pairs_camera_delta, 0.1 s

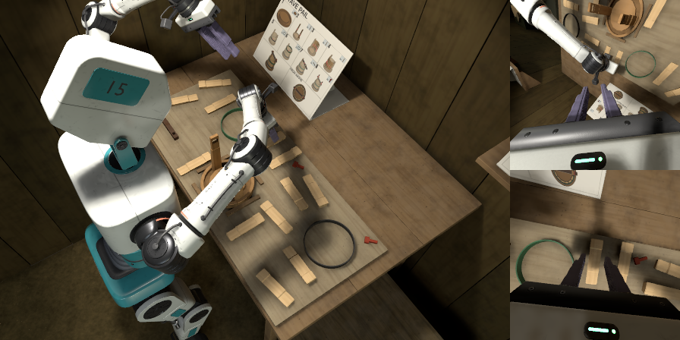R 55 -130 1564, 27 36 89, 58 68 -46, 46. L -72 -341 1281, 60 56 57, -68 -1 73, 30. Base. Camera 1299, 0 -56 -83

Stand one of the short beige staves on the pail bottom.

R: position x=+1 y=+0 z=+2 rotation rx=+0.3 ry=+0.1 rz=-0.1 | L: position x=+0 y=+0 z=+0 | base forward=+0 left=+0 turn_left=+0.0
